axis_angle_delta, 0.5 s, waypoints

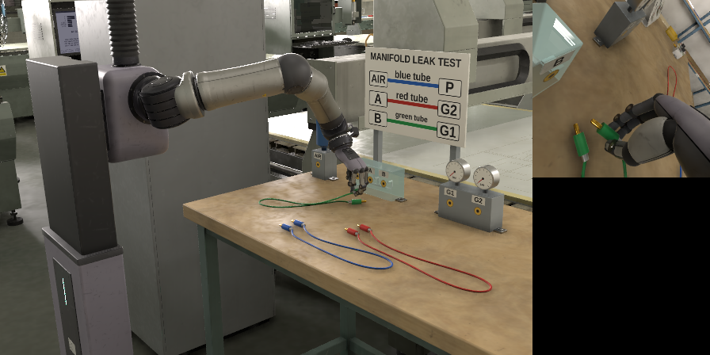R 543 -266 48, 3 8 -100, -5 -100 -8, 7, tips 10 29 104, 20 48 105, 5 48 105, -8 36 47. Base. Camera -571 -1439 569, 55 78 -29, 81 -59 -4

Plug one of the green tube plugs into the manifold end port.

position: 5.5 -0.6 0.1; rotation: 0.02 0.23 -0.97 5.1; gripper: 0.0; thumb: 0.4 1.7 -0.6; index: -0.2 -0.9 -0.3; middle: 0.0 -0.9 -0.4; ring: 0.0 0.0 0.0
base: 0.0 0.0 0.0
